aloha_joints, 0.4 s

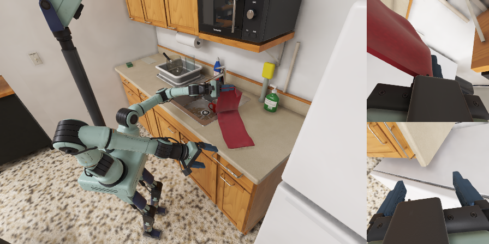R joints 16 7 25 122 -141 2 23, 477 -109 1070, 74 34 -57, 52 24 82, 94. L joints 66 75 108 105 22 -52 -10, 591 363 1153, 98 18 -3, -4 36 93, 8. Torso joints 336. Camera 510 -637 1706, -18 76 -63, 98 15 -10
[1.153, 1.305, 1.889, 1.829, 0.392, -0.912, -0.171, 0.08, 0.276, 0.124, 0.444, 2.130, -2.465, 0.032, 0.399, 1.00, 0.336]

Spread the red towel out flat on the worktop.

[0.993, 1.387, 1.711, 1.833, 0.205, -1.015, -0.173, 0.00, 0.290, 0.125, 0.458, 2.133, -2.469, 0.034, 0.403, 1.00, 0.337]
